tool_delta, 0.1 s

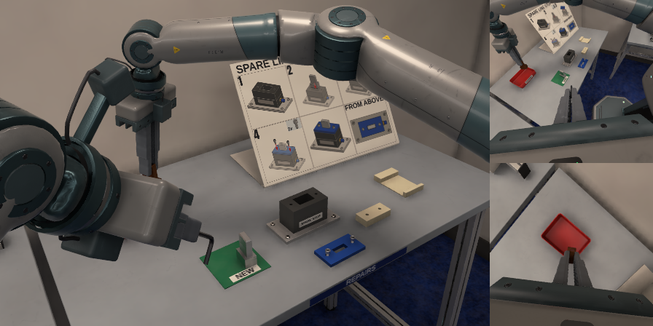R -222 454 805, -15 99 7, 44 0 90, 12. L -82 303 395, 30 71 64, 91 0 -42, 4. Base. Camera 586, -3 49 87, 100 5 0

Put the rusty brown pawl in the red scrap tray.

R511494531498501506488 L500500500500500500496 B500500500
